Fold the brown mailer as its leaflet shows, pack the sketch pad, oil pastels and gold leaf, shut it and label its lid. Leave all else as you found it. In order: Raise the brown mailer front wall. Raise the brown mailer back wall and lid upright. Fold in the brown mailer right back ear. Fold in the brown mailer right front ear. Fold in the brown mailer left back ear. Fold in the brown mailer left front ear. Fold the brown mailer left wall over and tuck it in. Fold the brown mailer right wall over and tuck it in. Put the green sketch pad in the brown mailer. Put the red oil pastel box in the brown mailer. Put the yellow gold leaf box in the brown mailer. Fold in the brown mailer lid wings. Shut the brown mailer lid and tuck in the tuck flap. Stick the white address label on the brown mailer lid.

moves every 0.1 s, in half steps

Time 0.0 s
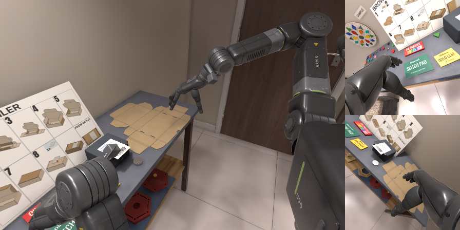C534 R518594405500600500403500523096t515488623i521606624m504606625r487607622l472604602e617524414 L447611303500600500597500477096t515512623i521394624m504394625r487393622l472396602e504616251

R500498497 L502498499
R503490498e503506508 L502490499
R503476498501500502500e507508520 L503476498501500502500e507482507
R505458496e510500527 L503456498e514462509
R505444496e506488528 L505442496e518448511
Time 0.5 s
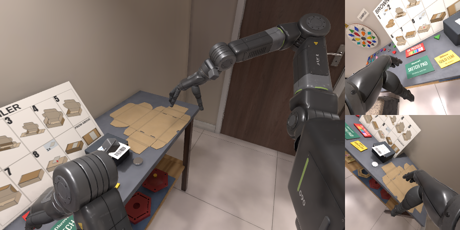C534 R519589405499600500403499523096t515488623i521606624m504606625r487607622l472604602e618525417 L448605303500600500597500477096t515512623i521394624m504394625r487393622l472396602e505613252

R505436496e504478522 L503434498e515436511
R502442499e499470516 L502444496e516442508
R499448498e498466511 L499448496e515444507
R499454498e499462508 L500456497e516450505
R500452497e500462507 L500454500e516448505
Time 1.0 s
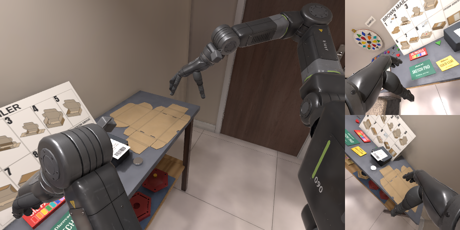C534 R519577405500600500403500523096t515488623i521606624m504606625r487607622l472604602e618518420 L448593303500600500597500477096t515512623i521394624m504394625r487393622l472396602e509599254

R500452497e499460506 L502456499e516448505
R500452497e497460507 L500454497e515448507
R499460498e495460506 L500460497e516452505
R499472498e495468506 L499474498500500500500e517464507
R499488498499500498500
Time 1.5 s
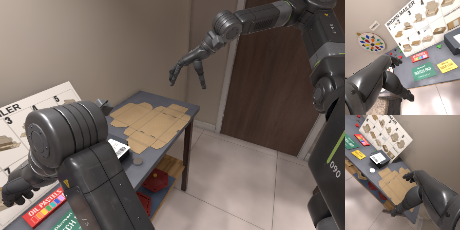C534 R518568405500600500403500523096t515488623i521606624m504606625r487607622l472604602e618509421 L447584303500600500597500477096t515512623i521394624m504394625r487393622l472396602e513587256

L500500497
hold
R502494496 L500496497500500500500
R502494496501500502500
hold
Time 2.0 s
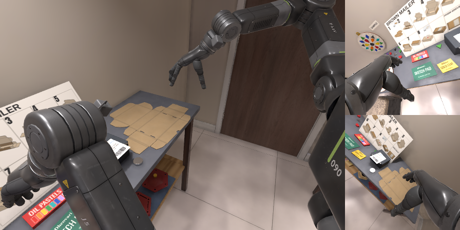C534 R518568405500600500403500523096t515488623i521606624m504606625r487607622l472604602e617508422 L447584303500600500597500477096t515512623i521394624m504394625r487393622l472396602e513587256

B501497498
B504489494
B508479489
B513468484
B516460480
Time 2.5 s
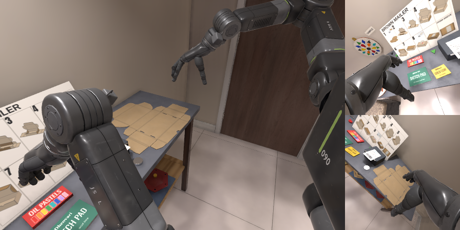C534 R520567414500600501403500525096t515488623i521606624m504606625r487607622l472604602e620508429 L447584314500600500597500475096t515512623i521394624m504394625r487393622l472396602e511587266

B519451475
B521446472
B522441469
B523438468
B523437468
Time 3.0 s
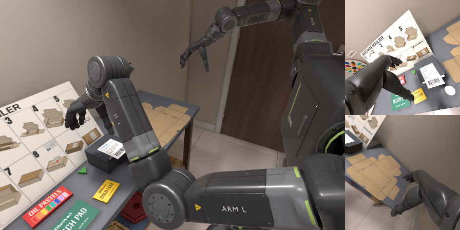C534 R530568457500600500407500536096t515488623i521606624m504606625r487607622l472604602e630508457 L446584366500600500593500464096t515512623i521394624m504394625r487393622l472396602e505587305

B523438468
B522441470
B521446472
B519451475
L501498494 B516459479
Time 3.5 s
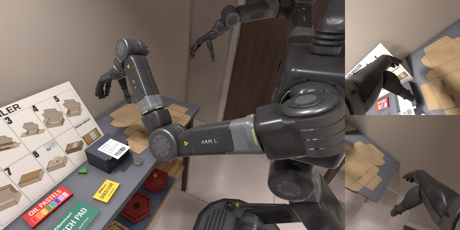C534 R544568494500600500411500545096t515488623i521606624m504606625r487607622l472604602e643508484 L451584412500600500589500455096t515512623i521394624m504394625r487393622l472396602e504587346

B512468484
B509478488
B505489494
hold
hold
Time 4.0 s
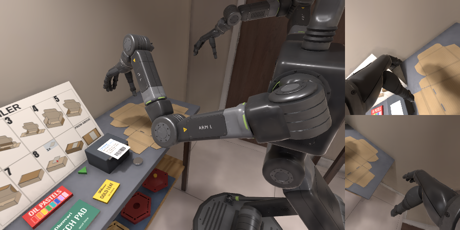C534 R548568503500600500412500548096t515488623i521606624m504606625r487607622l472604602e648508493 L453584424500600500588500452096t515512623i521394624m504394625r487393622l472396602e504587360

hold
hold
hold
hold
hold
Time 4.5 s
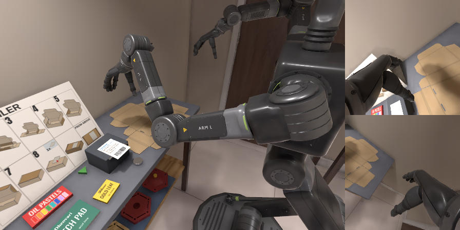C534 R548568503500600500412500548096t515488623i521606624m504606625r487607622l472604602e648508493 L453584424500600500588500452096t515512623i521394624m504394625r487393622l472396602e504587361

hold
hold
hold
hold
Rt501500500i500501500
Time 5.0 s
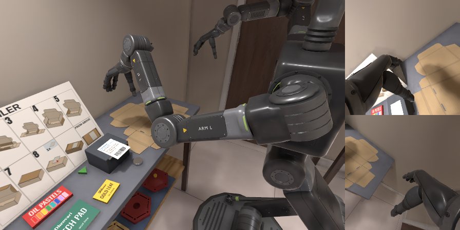C534 R548568503500600500412500548096t515488623i521606624m504606625r487607622l472604602e648508493 L453584424500600500588500452096t515512623i521394624m504394625r487393622l472396602e504587361

Rt520512503i501507497m500504500r500501500
Rt550542495i502517492m500514497r499509497l499502499
Rt557571477i504531479m500534488r498516493l495508495
Rt531586458i504529478m500533485r496529483l491514489
Rt491575457i503518484m501526483l491514487
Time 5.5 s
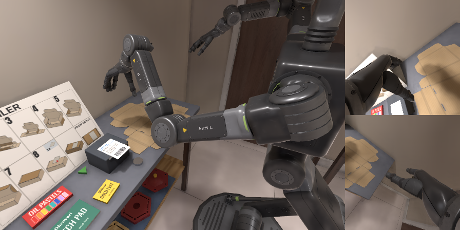C534 R548568503500600500412500548050t580573592i525635606m504642612r484632609l465615594e648508493 L453584424500600500588500452096t515512623i521394624m504394625r487393622l472396602e504587361

Rm501514488r497518485
Rt481518491i501505494m500508492l497504495
Rt491505498r499505494l498503496
Rt505495503
Rt503494503r500501499
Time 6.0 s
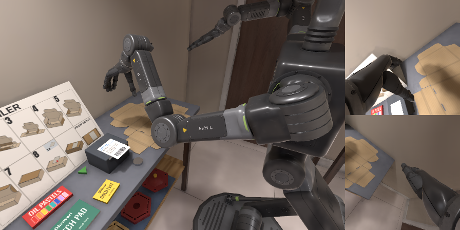C534 R548568503500600500412500548031t560600577i526639603m504653602r482645597l461620589e648508493 L453584424500600500588500452096t515512623i521394624m504394625r487393622l472396602e504587361

Rt504494502
Rt506493501
Rt503494498
Rt502494498
Rt502493498
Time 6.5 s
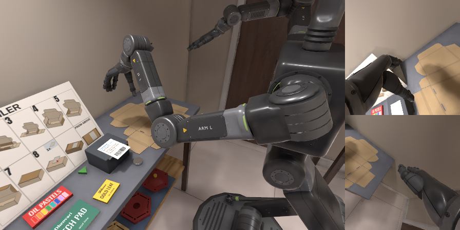C534 R548568503500600500412500548040t564591576i526639603m504654602r482645597l461620589e648508493 L453584424500600500588500452096t515512623i521394624m504394625r487393622l472396602e504587361

Rt508490499
Rt507492501
Rt503494504
Rt499496506
Rt497497505
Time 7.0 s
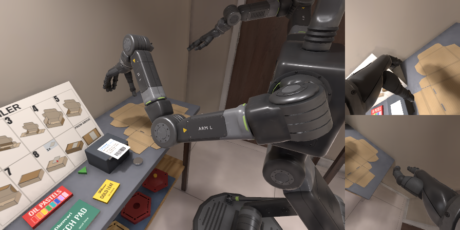C534 R548568503500600500412500548051t569580581i526639603m504654602r482645597l461620589e648508493 L453584424500600500588500452096t515512623i521394624m504394625r487393622l472396602e504587361

Rt498498503
hold
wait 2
R501494494
hold
hold
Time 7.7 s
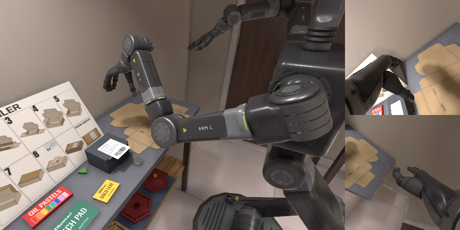C534 R548567503500600500412500548052t568579583i526639602m504654602r482645597l461620588e648508493 L453584424500600500588500452096t515512623i521394624m504394625r487393622l472396602e504587361

hold
hold
R504498502
R510496517
R520496538501500502500
R529498558
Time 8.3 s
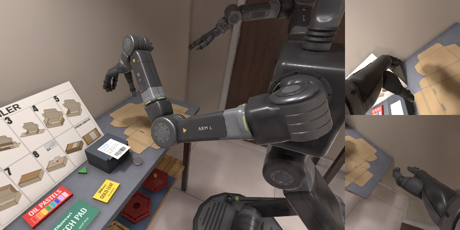C534 R550567507500600500412500548052t568579583i526639602m504654602r482645597l461621588e650510494 L453584424500600500588500452096t515512623i521394624m504394625r487393622l472396602e504587361

R538504573501498502500
R545514583500496500500
R551528587497492500500
R551546584496486501500
R542566576493480500500
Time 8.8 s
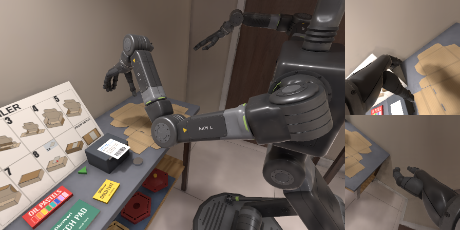C534 R561574527498600498409500542052t568579583i526639602m504654602r482645597l460621588e659529497 L453584424500600500588500452096t515512623i521394624m504394625r487393622l472396602e504587361

R529586560493472500500e498616521
R509600543492464499500
R486610522493454500500e458628523
R462612503494446502500e438616520
R438606483498440504500e421602518
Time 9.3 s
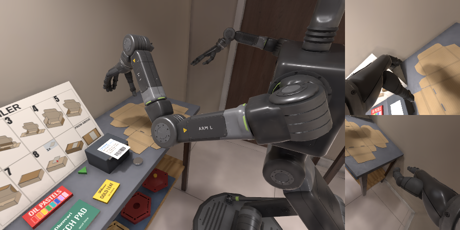C534 R561596535500600491401501513052t568579583i526639602m504654602r482645597l460621588e653557502 L453584424500600500588500452096t515512623i521394624m504394625r487393622l472396602e504587361

R422592468500436507500e409588514
R413578455504436509500e403572509
R408562448505438511500e400556506
R411546446507442513500e404540503
R420534447507448510500
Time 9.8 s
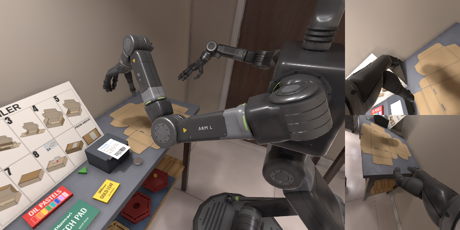C534 R540615525497600492407495463052t568579583i526639602m504654602r482645597l460621588e631574504 L453584424500600500588500452096t515512623i521394624m504394625r487393622l472396602e504587360

R433520455507456510500e424518498
R446512463506466508500
R464504474505476506500
R481500484
R494498492501496502500
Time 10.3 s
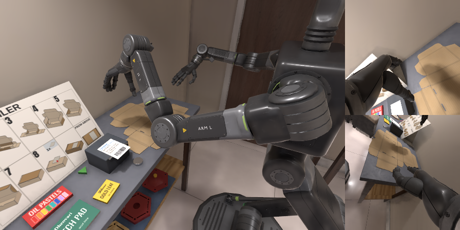C534 R528618518494600495421492440053t568579583i526639602m504654602r482645597l460621587e618577504 L453584424500600500588500452096t515512623i521394624m504394625r487393622l472396602e504587361

R500498497
hold
hold
L513508498500502500500t500495501i500505501m500505500r500505500l500503502e497506490
Re501494502 L528522502500506500500t500490501i500510501m500511500r500511500l500508504e498514477
L547538503500512500500t500488501i500512501m500512500r500512500l500509504e497524462
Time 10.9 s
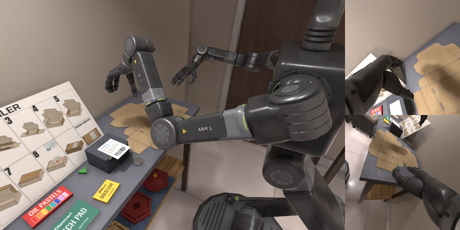C534 R528618518493600494420491440053t568579583i526639602m504654602r482645597l460621587e618577504 L455586424500600500587500451091t515506624i521401625m504400625r488399622l472399604e504588359

L559548507500514500500t500487500i500512500m500512500r500512500l501508504e496526454
L566556506502516499500t500488500i500511500m500512500r500512500l501506503e495526449
L566558509502516499500t500488500i500511500m500512500r500512500l500510502e498522452
L564558510502518499500t500488500i500511500m500512500r500512500l500510501
L564558513499516498500t500494500i500507500r500507500l500508500
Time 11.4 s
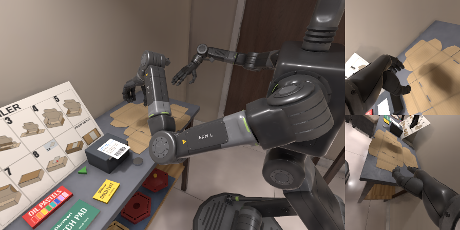C534 R528618518493600495420491440053t568579583i526639602m504654602r482645597l460621587e618576504 L470599427500600500580500440052t515487625i521420626m504419625r488419622l473415609e504594348

Rt499500500 L563560511499516498500t500492499i500504499m500502499r500505500l500507500
L560562511500516500500t500501500i500502500m500502500r500502500l500502500
L554570506502514499500t500497500i500503500m500504500r500503500l500504500
Rt499501499 L547574503502510499500t500491499i500506500m500503500l500503500
L542576504502510499500t502475494i500513497m500506498e528534477
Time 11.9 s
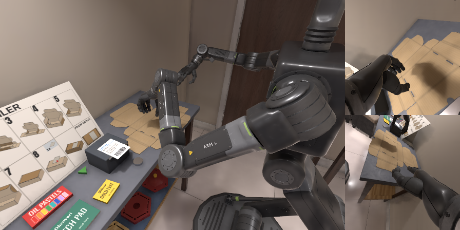C534 R528618518493600494420491440053t567579583i526639602m504654602r482645597l460621587e618576504 L483615429500600500573499431038t515479624i521427625m504426625r488425622l472423609e511605344

L541574505500510500500t500499500i500501500m500501500
Rt499500500 L534562505500508500500t499509502i500495501
L526548501500506500500
Rt501499501 L514526499
hold
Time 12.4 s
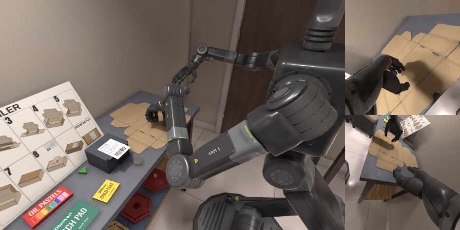C534 R528618518493600494420491440052t565579582i526639602m504654602r482645597l460621587e618576504 L490629431500600499568499427038t515479625i521426625m504427625r488425622l472424609e516610340

Rt502500501
hold
Rt501500500
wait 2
L502496496
hold
L500496497
hold
Rt499500500
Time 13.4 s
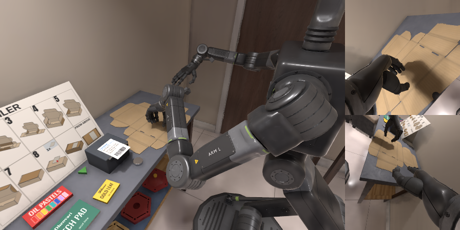C534 R528618518493600494420491440053t568579583i526640602m504654602r482645597l460621587e618576504 L490629431500600500568499427038t515480625i521426625m504427625r488425622l472424609e516610340

hold
L500500497
L502504496
Rt499501499 L502512496
L500518497
L500524497
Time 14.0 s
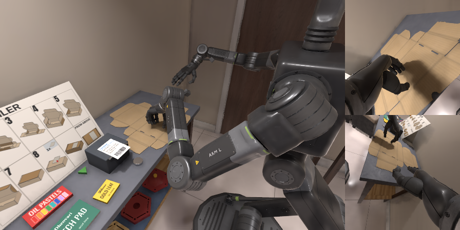C534 R528618518493600494420491440052t566580582i526640602m504654602r482645597l460621587e618576504 L490631430500600500568499427038t515480625i521426625m504427625r488425622l472424609e517611339

L500526497
Rt501499501 L500522497
L499516498
Rt501499501
hold
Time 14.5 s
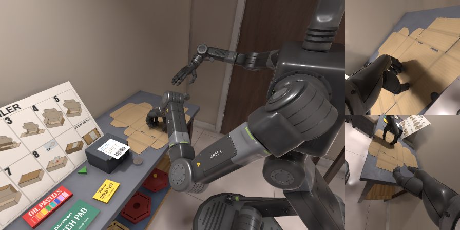C534 R528618518493600494420491440053t567579583i526640601m504654602r482645597l460621587e618576504 L490636431500600500568500427038t515480625i521427625m504427625r488425622l472424609e518612338

Rt501500500 L502502496
Lt501500500
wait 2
L505502496
L509502496
L516502495500498500500
Rt499500500 L523502494t501501500i500501500
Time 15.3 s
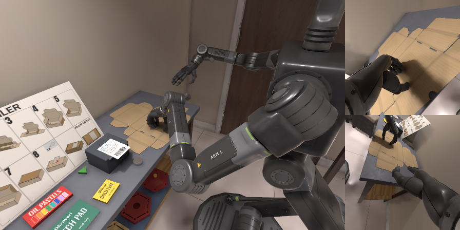C534 R528618518493600494420491440053t568579583i526640601m504654602r482645597l460621587e618576504 L492636430500600500569500428038t515479624i521425625m504427625r488425622l472424609e519613338

L524500492
L523500491499498498500
Rt499500499 L521500492i500502500
L521498492500498500500t500501500
L518498494500498500500i501502500
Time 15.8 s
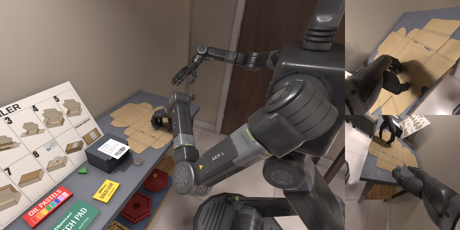C534 R528618518493600494420491440053t566579582i526640601m504654602r482645597l460621587e618576504 L497635429500600500570500429039t515480624i521426626m504427625r488425622l472424609e521614337

Rt499501499 L515500497
Rt499500500
Rt501500501
hold
Rt502500501
hold
L498496494500500497500i500500499
L491492487503500493500i499500499
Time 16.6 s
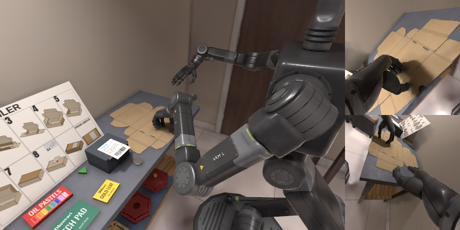C534 R528618518493600494420491440053t567579583i526640601m504654602r482645597l460621587e618576504 L498636429500600500571500429038t515480624i521427625m504427625r488425622l472424609e521615337

L483488483503498490500i499500500
L480486482505498489500
L483486487503498490500
Li500499500
hold
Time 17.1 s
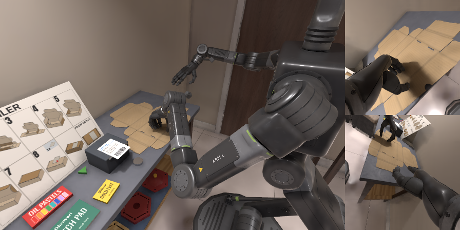C534 R528618518493600495420491440053t568579583i526641601m504654602r482645597l460621587e618576504 L495633426508600502571496430038t515480624i521427625m504427625r488425622l472424609e520614335

hold
Lt500492500i500492500m500491500r500491500l501495500
Lt501484501i500484501m500485502r500484501l503492499
Rt499500499 Lt501484501i500490501m500484502r501484500l502487497
Lt501488500i500494501m500484501r500485499l501488497
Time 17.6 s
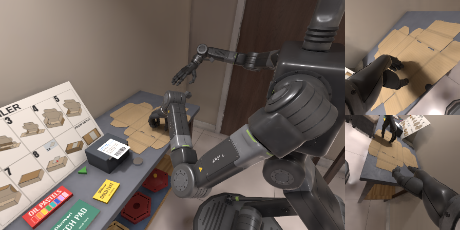C534 R528618518493600494420491440053t567579583i526641601m504654602r482645597l460621587e618576504 L494633426508600502571496430039t516467625i521413626m504413627r488411622l475415608e520614335

Rt499500499 Li500495500m500484499r500488499
Rt499500499 Li500495500m500486498l499496499
Rt499500500 Li500495500r500494500l499497500
Rt501500501 Li500496500r500495500l499497500
Li500496500r500495500l500497499
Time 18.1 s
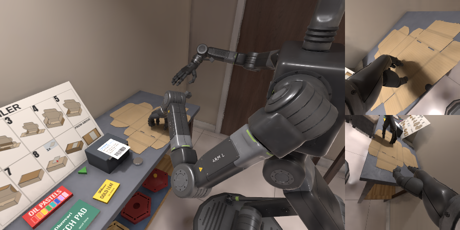C534 R528618518493600494420491440053t566579583i526641601m504654602r482645597l460621587e618576504 L494633426508600502571496430047t517461625i521405626m504394625r488395622l474404606e520614335

Li500496500l499495498
Rt501500500 Li500495499l499495498
Li500494499
Li500494498l499497499
L500498497502500503500i500496499l499497499
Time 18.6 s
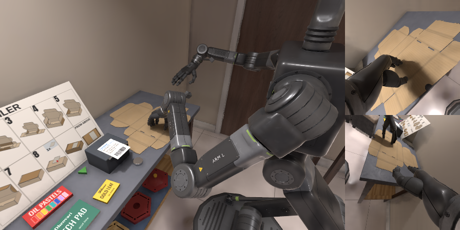C534 R528618518493600494420491440053t568579583i526641601m504654602r482645597l460621587e618576504 L494633426508600502571496430051t517461625i521396625m504394625r488393622l472397603e520614335

L502500499503500508500i500497499
L503502500505500514500l500499499
L502504503507500520500
L502506503507500520500
L504508502507500517500
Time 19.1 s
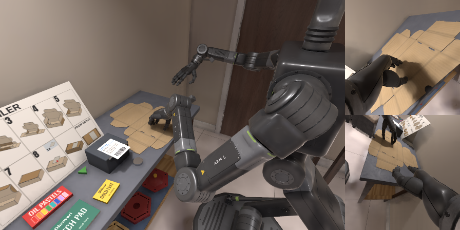C534 R528618518493600494420491440053t568579583i526641600m504654602r482645597l460621587e618576504 L494634427495600506571508430051t517461625i521397625m504394625r488393622l473399604e522616333

Rt499500500 L503508500505500511500
L503508500
Lt500499499
Lt501500499
Rt499500499 Lt501502499
Lt501501499
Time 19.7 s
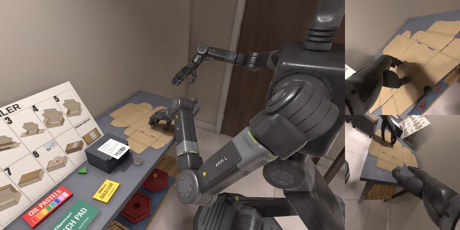C534 R528618518493600495420491440053t567579583i526641600m504654602r482645597l460621587e618576504 L494635428492599508570512430051t516462624i521397625m504394625r488393622l473399604e523617332

Lt501499498
Rt501500501 Lt502494497
L505500496t503489496
Rt501500501 L510498497t502491498
L518498494t500500502
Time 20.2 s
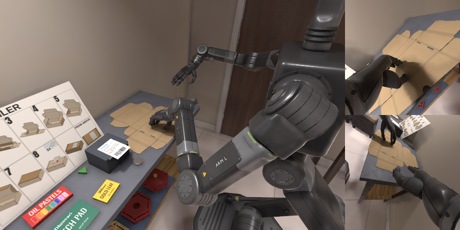C534 R528618518493600494420491440053t567579583i526641600m504654602r482645597l460621587e618576504 L495636428492599508571512430044t518454620i521396625m504394625r488393622l473399604e523617332

L524496492t499506504
L526498491t498507503e504504495
L526498491t499505502
L520500493
L515500494t500502500
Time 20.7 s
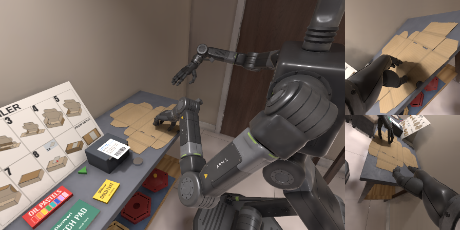C534 R528618518493600494420491440053t567579583i526641600m504654602r482645597l460621587e618576504 L500635426492599508571512430048t517458623i521396625m504394625r488393622l472399604e525618330

Lt500501499
Lt500503499
hold
Lt501499498
Lt502495497
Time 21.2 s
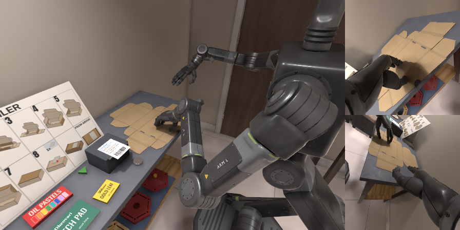C534 R528618518493600494420491440053t567579583i526641600m504654602r482645597l460621587e618576504 L501636426492599508571511430048t517458621i521396625m504394625r488393622l472398604e525618330

L498496497t501497500
Rt499500499 L493492497498500497500t500501502
L485486496494500495500t499503503
Rt499500499 L478480496491500491500t499504503
L476480498489498488500
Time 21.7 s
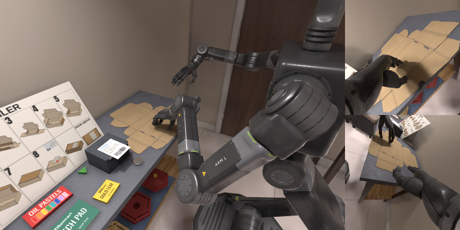C534 R528618518493600494420491440053t566579582i526641600m504654602r482645597l460621587e618576504 L498634426496600504571506430050t517460624i521396625m504394625r488393622l472398604e523617332

Rt501500501 L480484502487498485500
L483486507483496483500
L484488509480496480500e471468548
L486488508482496481500e466464542
L489490505487498485500e468466528
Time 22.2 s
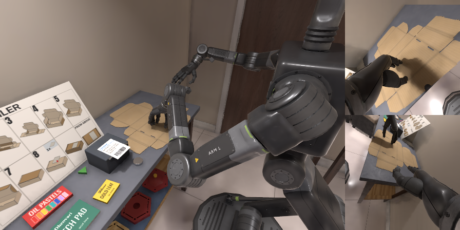C534 R528618518493600495420491440053t567579583i526641600m504654602r482645597l460621587e618576504 L495631427511599490572486432051t517461624i521396625m504394625r488393622l472398603e517610342

L494494502491498491500
hold
hold
hold
Lt503482492i501492497m500486496r498485494l498495497
Li502493497m500484495l497496497
